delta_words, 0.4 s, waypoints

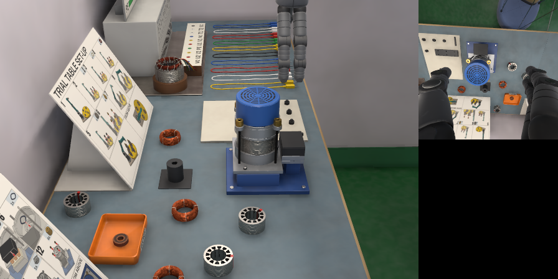R 151 396 965, 0 100 1, -3 1 -100, 152, tips 0 -91 177, 15 90 178, -15 90 178. Base. Camera 727, -2 53 85, 100 3 0

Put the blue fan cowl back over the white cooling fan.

done
